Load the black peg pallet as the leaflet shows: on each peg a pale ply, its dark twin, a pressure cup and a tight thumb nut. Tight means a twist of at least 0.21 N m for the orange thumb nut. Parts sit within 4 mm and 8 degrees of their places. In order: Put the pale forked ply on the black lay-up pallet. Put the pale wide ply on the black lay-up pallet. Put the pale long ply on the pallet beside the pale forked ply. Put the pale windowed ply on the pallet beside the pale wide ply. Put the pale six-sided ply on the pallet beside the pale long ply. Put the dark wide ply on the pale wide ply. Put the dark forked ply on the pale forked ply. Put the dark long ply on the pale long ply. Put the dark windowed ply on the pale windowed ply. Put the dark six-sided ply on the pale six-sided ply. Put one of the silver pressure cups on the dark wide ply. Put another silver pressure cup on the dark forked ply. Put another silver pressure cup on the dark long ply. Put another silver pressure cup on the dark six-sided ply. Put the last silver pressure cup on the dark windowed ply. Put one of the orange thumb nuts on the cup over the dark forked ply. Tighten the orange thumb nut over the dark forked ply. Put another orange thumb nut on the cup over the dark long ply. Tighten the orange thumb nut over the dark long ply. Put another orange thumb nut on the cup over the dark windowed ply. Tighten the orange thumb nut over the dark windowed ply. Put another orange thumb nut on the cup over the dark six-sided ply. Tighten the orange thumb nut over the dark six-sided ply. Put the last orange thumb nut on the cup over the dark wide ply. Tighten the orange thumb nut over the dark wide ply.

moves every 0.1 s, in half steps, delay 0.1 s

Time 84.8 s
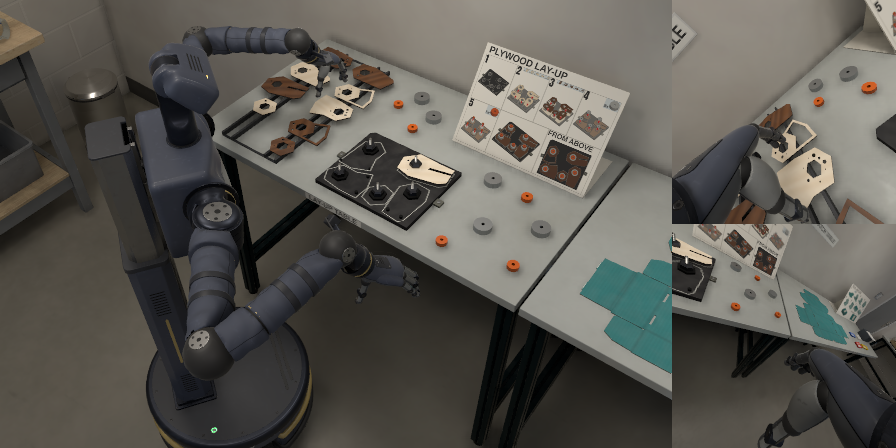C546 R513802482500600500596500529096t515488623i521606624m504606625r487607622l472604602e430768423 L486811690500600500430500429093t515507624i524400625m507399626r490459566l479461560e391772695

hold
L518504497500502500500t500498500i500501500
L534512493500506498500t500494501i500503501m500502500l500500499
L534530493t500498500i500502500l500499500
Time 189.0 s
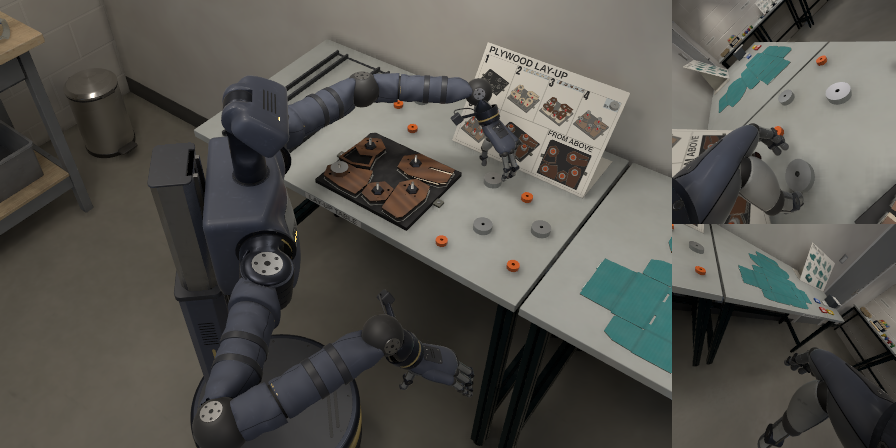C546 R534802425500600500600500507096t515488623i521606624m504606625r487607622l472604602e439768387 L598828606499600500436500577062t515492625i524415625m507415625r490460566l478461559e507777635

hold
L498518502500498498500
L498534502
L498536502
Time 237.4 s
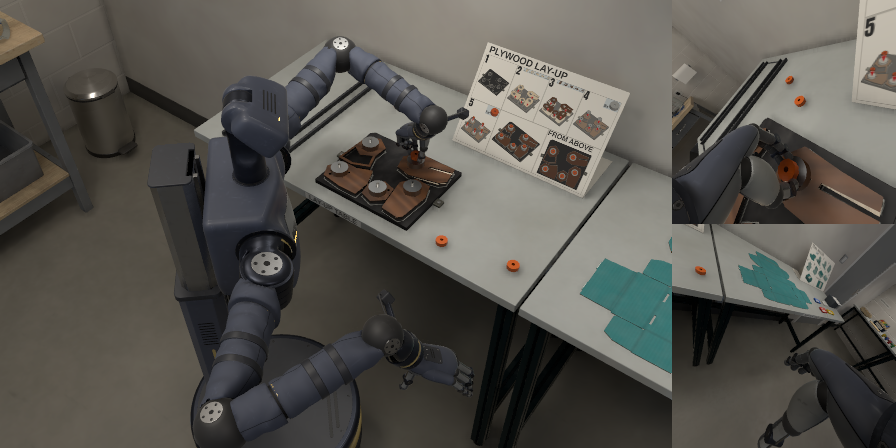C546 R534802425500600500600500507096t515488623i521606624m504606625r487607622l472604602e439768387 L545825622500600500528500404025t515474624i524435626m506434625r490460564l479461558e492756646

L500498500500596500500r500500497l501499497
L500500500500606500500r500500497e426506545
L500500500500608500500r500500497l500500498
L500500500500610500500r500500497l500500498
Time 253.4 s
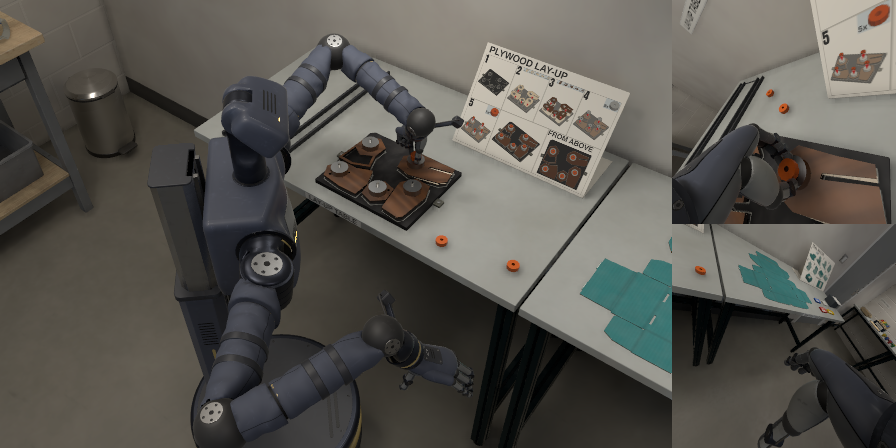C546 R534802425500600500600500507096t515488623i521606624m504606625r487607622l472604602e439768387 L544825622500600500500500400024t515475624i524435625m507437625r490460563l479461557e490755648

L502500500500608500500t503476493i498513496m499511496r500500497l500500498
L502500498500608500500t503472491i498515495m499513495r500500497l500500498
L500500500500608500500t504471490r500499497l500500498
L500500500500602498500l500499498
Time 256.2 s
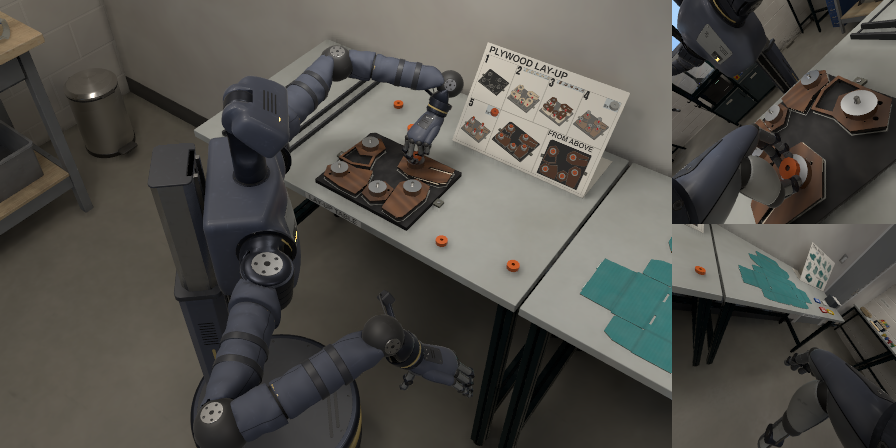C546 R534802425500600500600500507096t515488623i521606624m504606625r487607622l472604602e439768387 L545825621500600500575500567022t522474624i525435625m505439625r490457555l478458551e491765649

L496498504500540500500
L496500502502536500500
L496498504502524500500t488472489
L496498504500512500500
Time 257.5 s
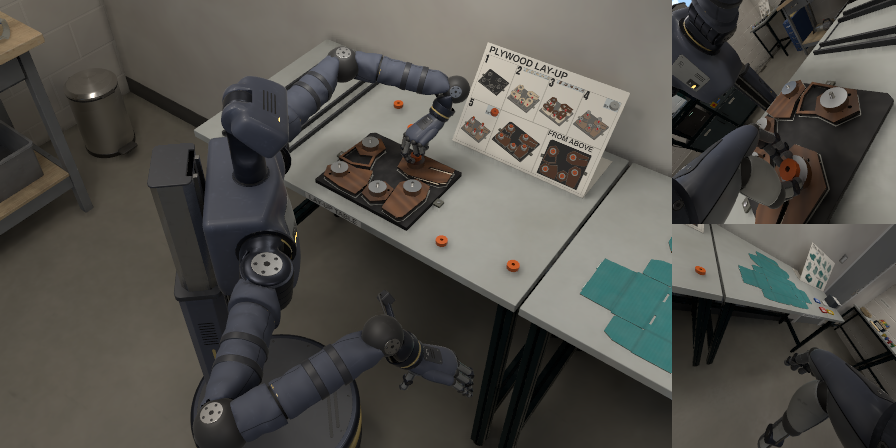C546 R534802425500600500600500507096t515488623i521606624m504606625r487607622l472604602e439768387 L544824621499600500590501544029t521477624i525431626m505435625r490457555l478458551e495764646

L503456470500478498500t496506500i499493500m501487500r500501504l500501503e492478502
L507470436500454498500t496503500m501492500r500502507l501503504e494484502
L512486411500436500500t496500500l501501505e496494502
L514496401500428500500r500500502e494496504
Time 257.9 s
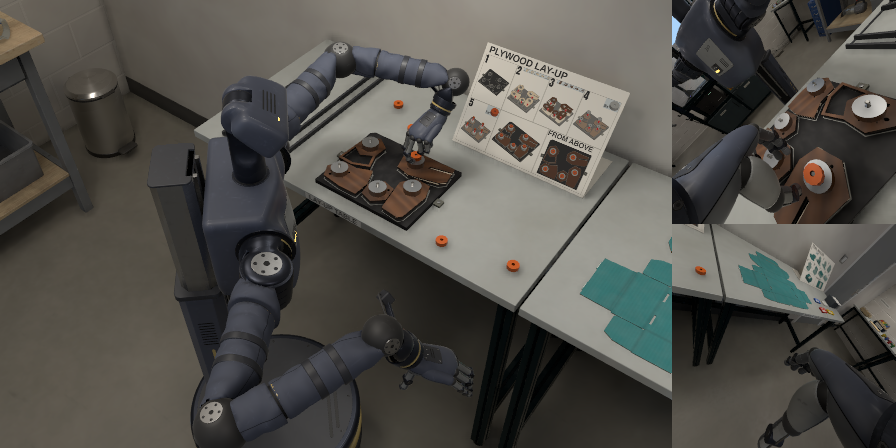C546 R534802425500600500600500507096t515488623i521606624m504606625r487607622l472604602e439768387 L546817609500600501572499569044t517483624i524425626m506424625r490459562l479461556e494760646

L514500399498426500500m500501500r500500502l500500503e488496509
L514500397498424500500r500501503e488498509
L514500397498424498500l500500502e488492507
L514498397498424498500r500500502e492484502
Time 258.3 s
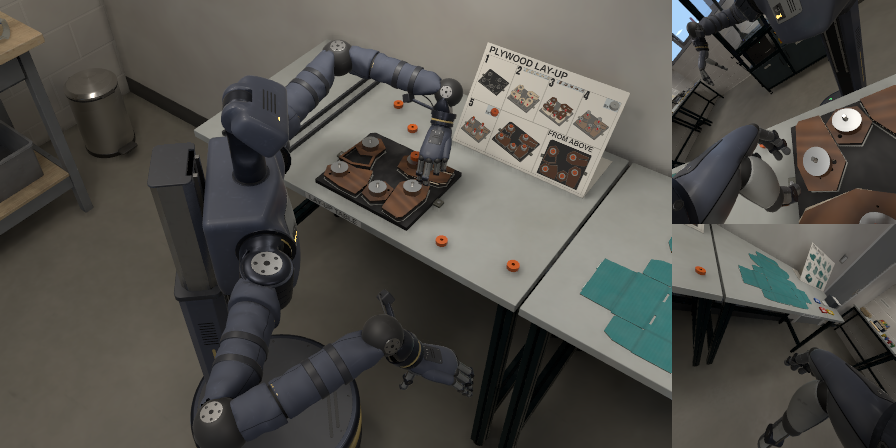C546 R534802425500600500600500507096t515488623i521606624m504606625r487607622l472604602e439768387 L549817589499600501531499595043t515482624i524425626m506425625r490460565l478461559e492760647

L514498397498424498500e500474494
L514500397498424498500e509462484
L512500403498428498500e517450471
L510498413498438498500e522428455
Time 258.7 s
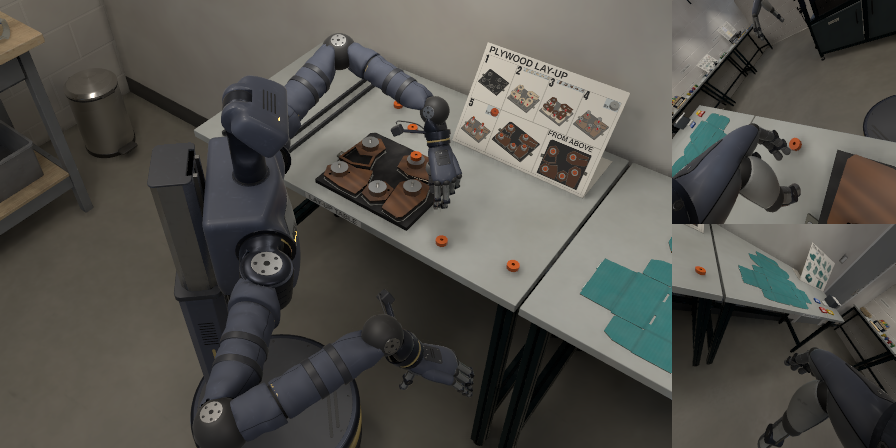C546 R534802425500600500600500507096t515488623i521606624m504606625r487607622l472604602e439768387 L553817565499600501469499595043t515482624i524425626m506425625r490460566l478461560e494750643

L511502423498444498500e527410433
L509524440498454498500e531432433
L504548456498466498500e534472445
L503552476498482498500e529508471
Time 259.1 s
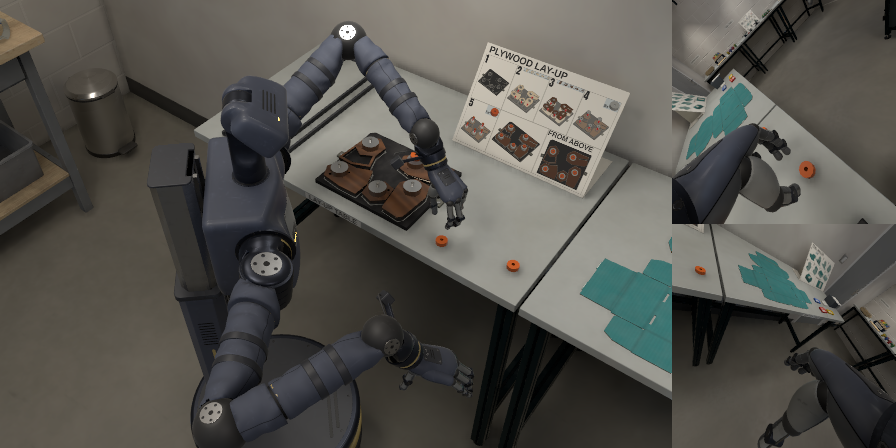C546 R534802425500600500600500507096t515488623i521606624m504606625r487607622l472604602e439768387 L555820552499600501440499580043t515482624i524424626m506425625r490460566l478461560e500738632

L502542492e520528495
L500522500e510522502
Le502508502
hold
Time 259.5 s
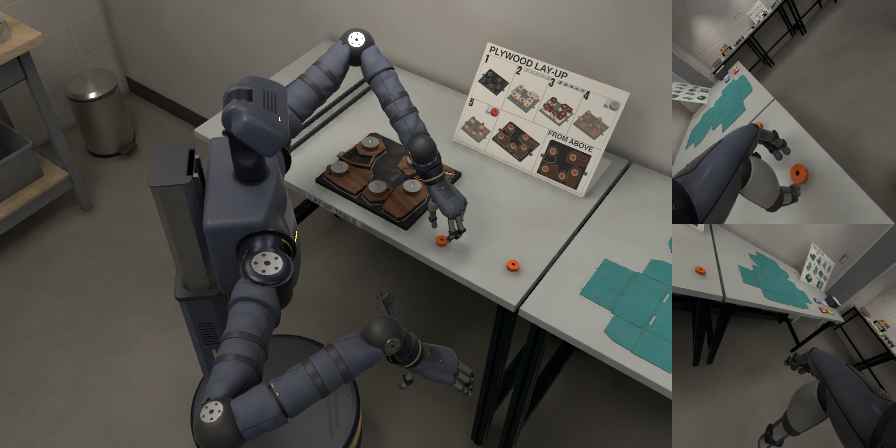C546 R534802425500600500600500507096t515488623i521606624m504606625r487607622l472604602e439768387 L555828550500600500436500577043t515482624i524425626m506425625r490460566l478461560e504741629

hold
L500518500e506520506
L500536500500498500500e512540509
L500538502e510542510
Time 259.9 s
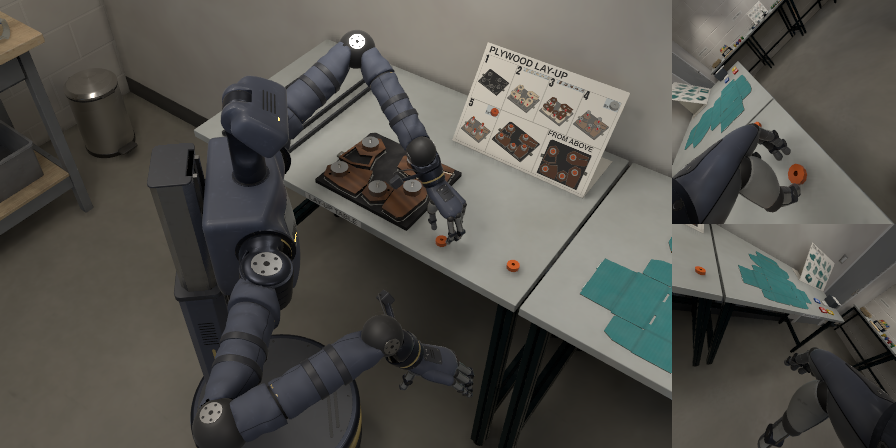C546 R534802425500600500600500507096t515488623i521606624m504606625r487607622l472604602e439768387 L555832550500600500436500577043t515482624i524424626m506425625r490460566l478461560e505745630

L500528500e506532508
L498520500e504526506
L500514500e502520506
Le502512502
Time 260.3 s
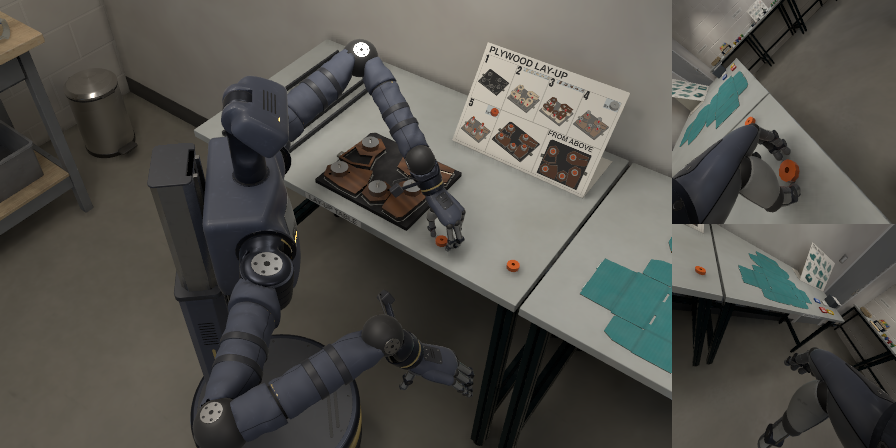C546 R534802425500600500600500507096t515488623i521606624m504606625r487607622l472604602e439768387 L555837550500600500436500577043t515482624i524425626m506425625r490460566l478461560e506752632

hold
hold
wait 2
Lt500495500i500506500m500504500
Lm500505500
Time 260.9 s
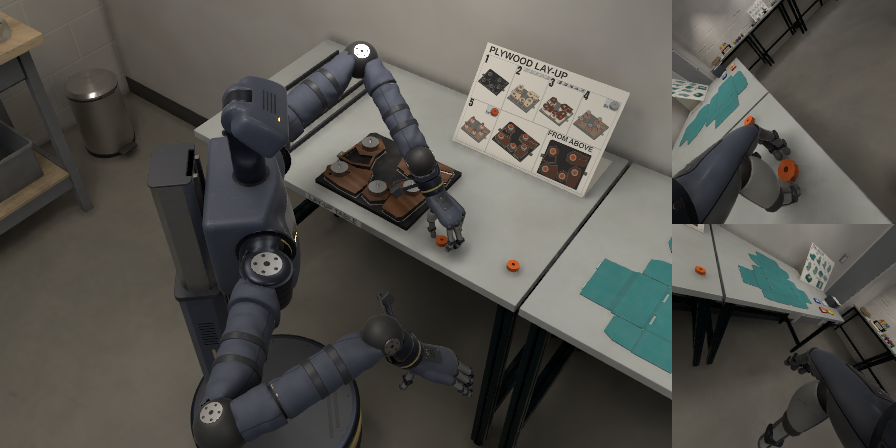C546 R534802425500600500600500507096t515488623i521606624m504606625r487607622l472604602e439768387 L555837550500600500436500577040t515481625i524426626m506426625r490460566l478461560e507752632

Lt500495500i500507500m500505500
Lt500496500i500507500m500505500
Lt500496500i500507500m500505500
Lt500495500i500507500m500505500
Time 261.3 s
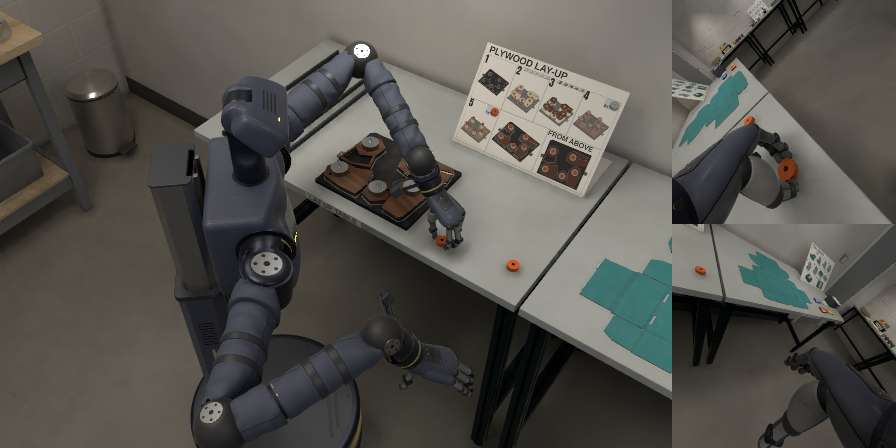C546 R534802425500600500600500507096t515488623i521606624m504606625r487607622l472604602e439768387 L555837550500600500436500577028t515476625i524434626m506433625r490460566l478461560e507752632

Lt500500499i500501499m500505500
Lt500496499i499505498m500501499
Lt501488497i499507498m500503498r500500498l501500499
Lt501481496i498510498m500505498r500500497l501500497
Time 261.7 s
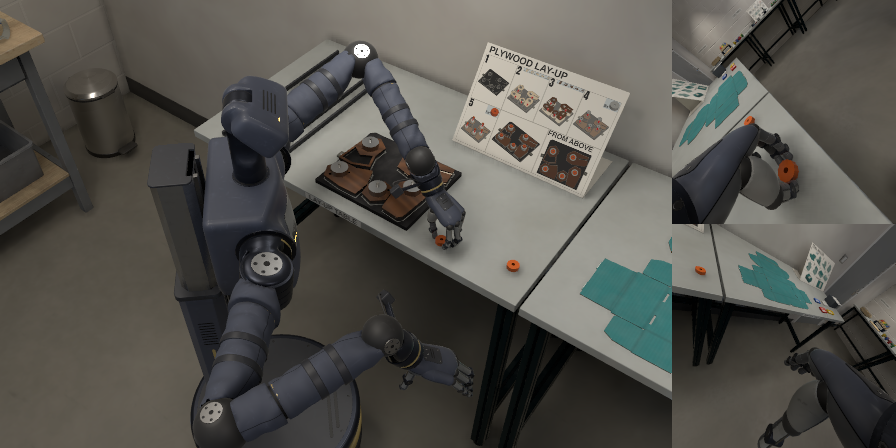C546 R534802425500600500600500507096t515488623i521606624m504606625r487607622l472604602e439768387 L555837550500600500436500577026t515477624i524436626m506435625r490460566l479461559e507752632

L500496500t502480495i498510497m500507497r500500497
L500472500i498511497r500500497l501500497e491504512
L500444502m500508497r500500497e483496519
L498418504502496500500r500500497l500500498
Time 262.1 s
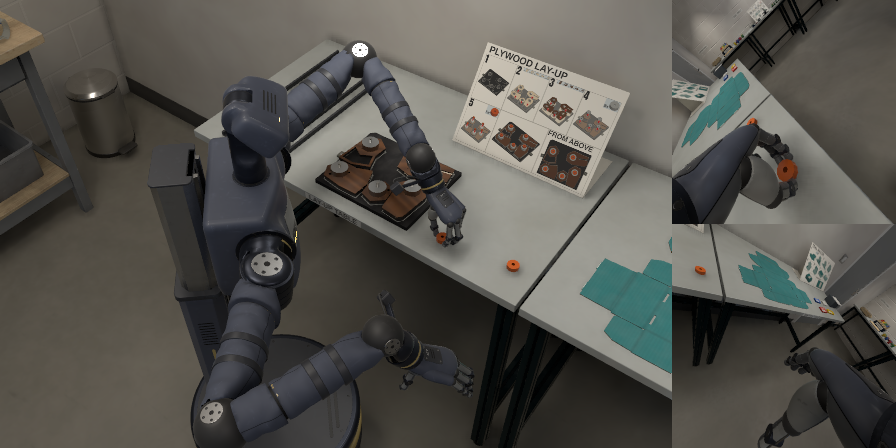C546 R534802425500600500600500507096t515488623i521606624m504606625r487607622l472604602e439768387 L555831550500600500436500577025t514475624i524436626m506435625r490460561l479461556e504752634

L496402508500486500500r500500497l500500498
L489422522500462502500e467476523
L486450539500436502500t503482495r500499497l500499498e469484521
L486476549500420500500
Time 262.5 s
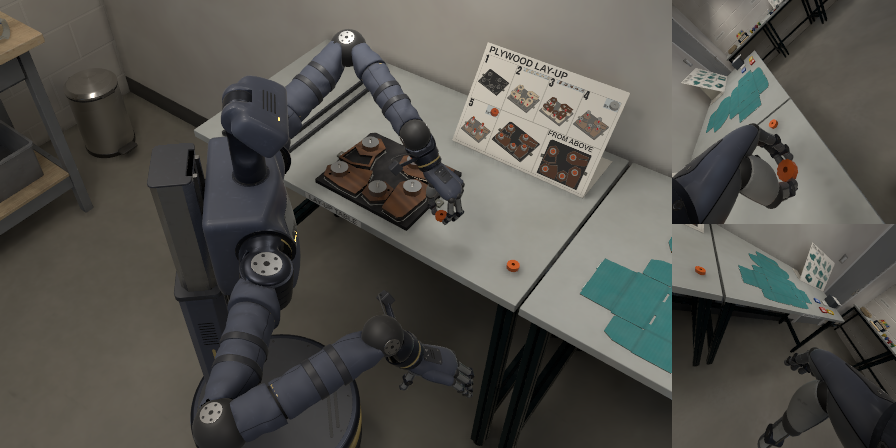C546 R534802425500600500600500507096t515488623i521606624m504606625r487607622l472604602e439768387 L553814555499600500417500555024t514475624i524436626m506435625r490460558l479460553e497745638

L486492551502414500500
L484500549502414500500r499499499l500499499
L484500549502414500500e509480482
L484500551502412500500e513474475
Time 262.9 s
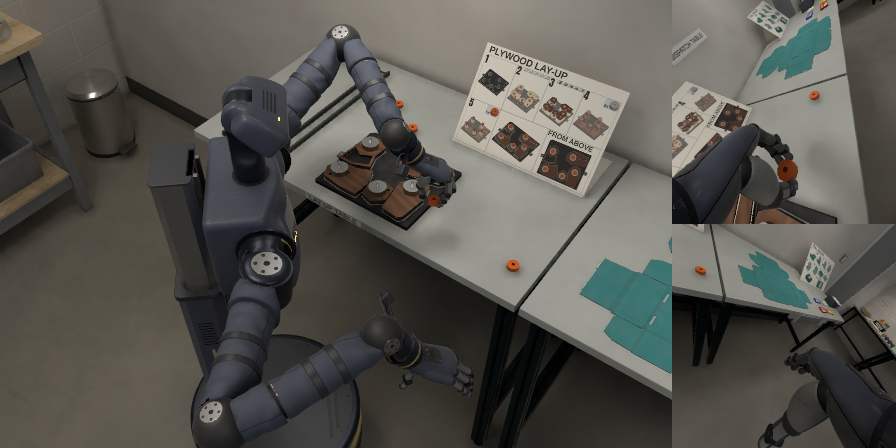C546 R534802425500600500600500507096t515488623i521606624m504606625r487607622l472604602e439768387 L549813566500600500400500493024t515475624i524436626m506435625r490458557l478459552e496742638

L484502551502412500500r500498499l500499499e519480471
L482502551502414502500e521486471
L484502551502414502500e519486473
L484502551502412502500e519492473
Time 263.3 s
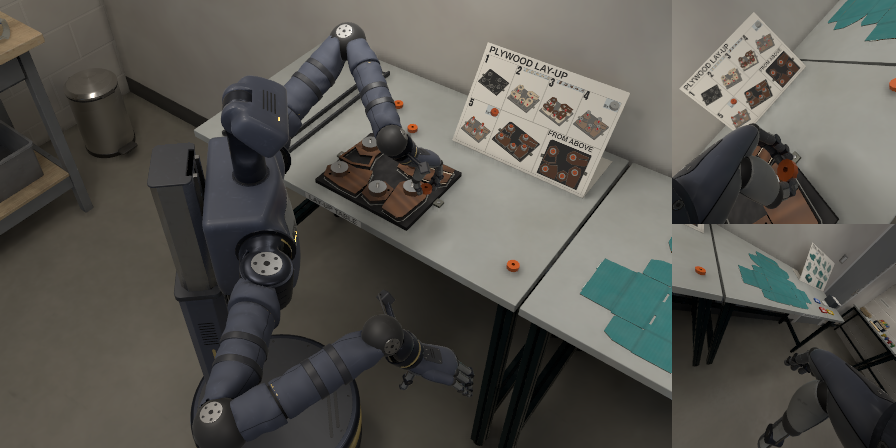C546 R534802425500600500600500507096t515488623i521606624m504606625r487607622l472604602e439768387 L546813577500600499426500433024t515475624i524436626m506435625r490457556l478458551e500739632

L482502551502412502500e515490475
L482502551500412502500e509490482
L484502551500414502500e508498490
L484510547502420502500e508510498
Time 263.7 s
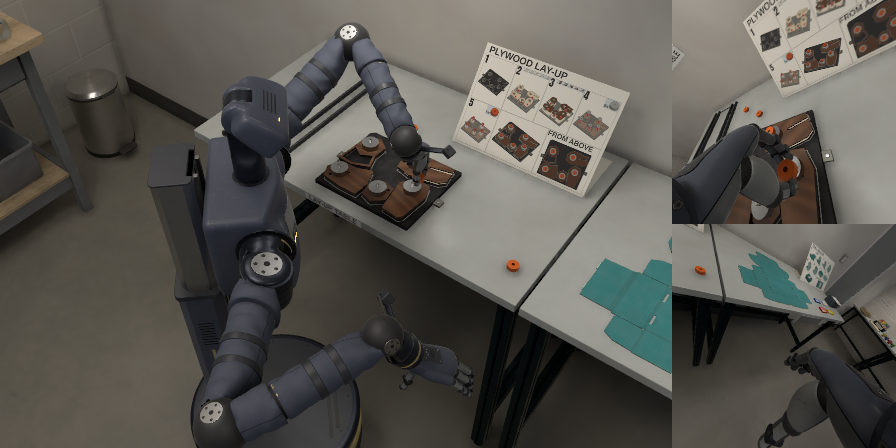C546 R534802425500600500600500507096t515488623i521606624m504606625r487607622l472604602e439768387 L542813588500600499483499401024t515475624i524436626m506435625r490457556l478458551e502737630

L486520541502430502500e508516502
L491530526500454502500
L496536510500482500500
L500526502500496500500
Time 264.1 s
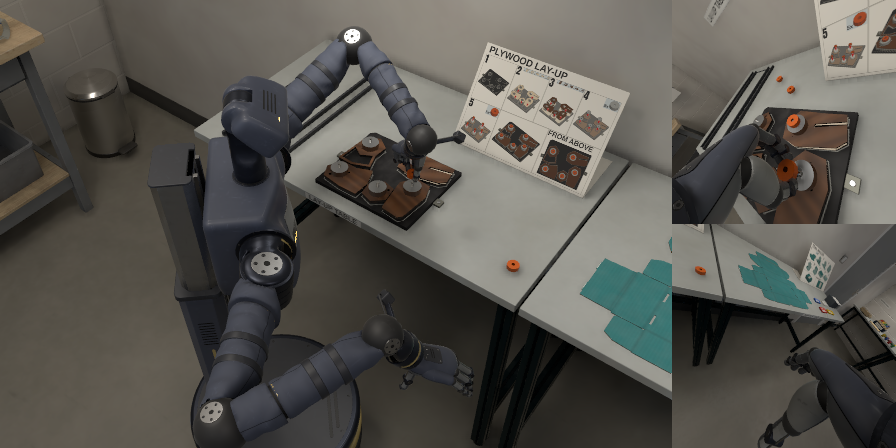C546 R534802425500600500600500507096t515488623i521606624m504606625r487607622l472604602e439768387 L540819594500600500519500402024t515475624i524436626m506435625r490457556l478458551e503741630

L500510500
hold
Lt504482495
L500500500
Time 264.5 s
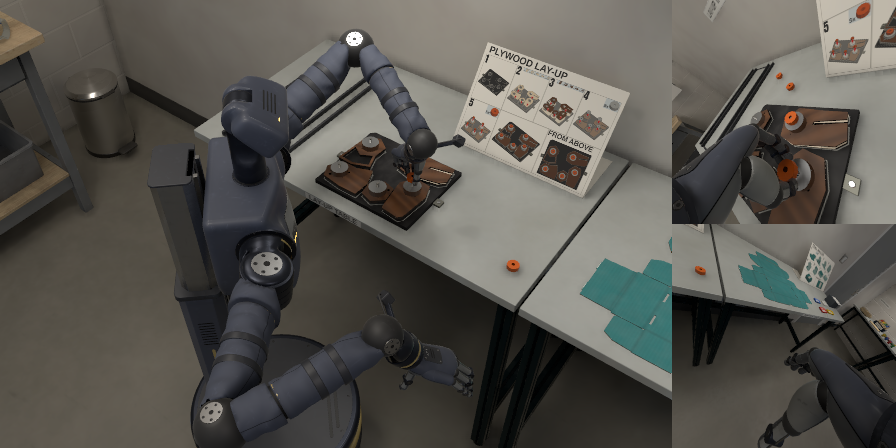C546 R534802425500600500600500507096t515488623i521606624m504606625r487607622l472604602e439768387 L540820594500600500519500402024t515475624i524436626m506435625r490457556l478458551e504742630

L500506500502500498500
L502514500504500496500
L502518500
L500518502
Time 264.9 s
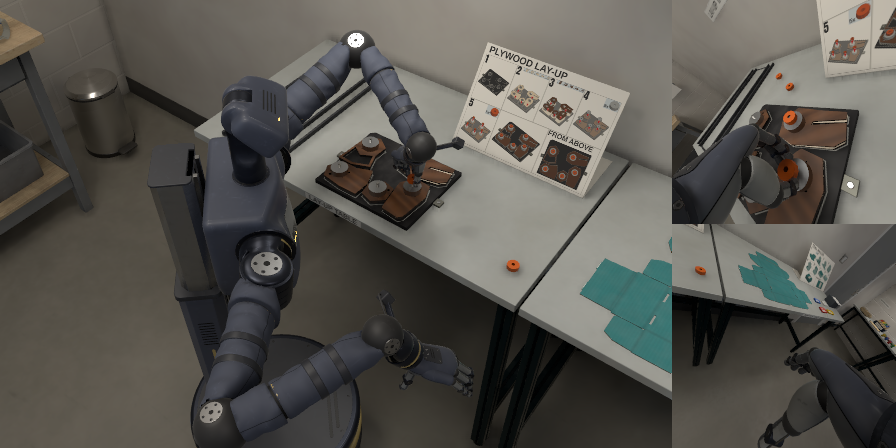C546 R534802425500600500600500507096t515488623i521606624m504606625r487607622l472604602e439768387 L540822594502600501519501402024t517475624i524436626m506435625r490457556l478458551e505743629

L500512502
L500504500
Lt501482495
hold
L500500500500502500500
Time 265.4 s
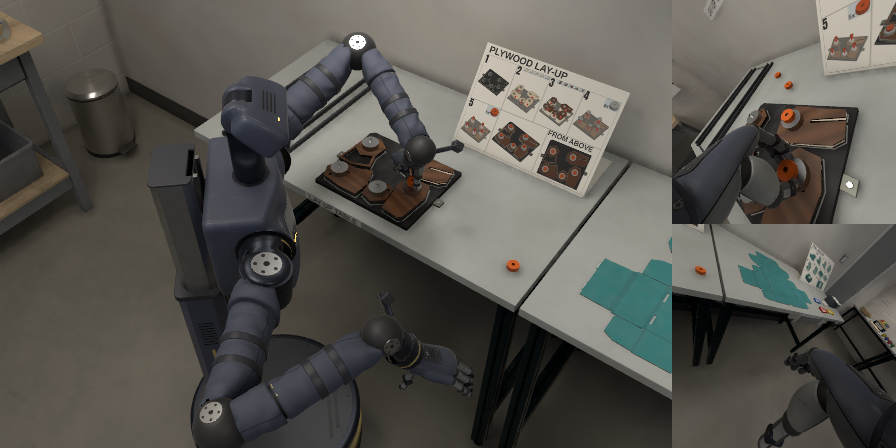C546 R534802425500600500600500507096t515488623i521606624m504606625r487607622l472604602e439768387 L540824595502600501519501402024t516475624i524436626m506435625r490457556l478458551e505744629

L500502500500520500500
L500502502498544500500
L500502502498572502500e471490527
L502502502500598502500
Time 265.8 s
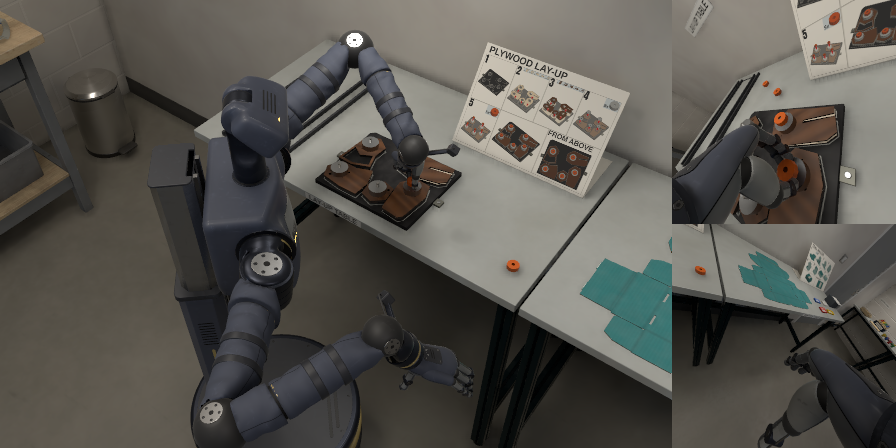C546 R534802425500600500600500507096t515488623i521606624m504606625r487607622l472604602e439768387 L540824595502600500496500400024t516475624i524436626m506435625r490457556l478458551e504744631

L500502500500608502500e439524571
L500502500500610502500e422558589
L500502498500610500500e406572590
L500502498500610500500
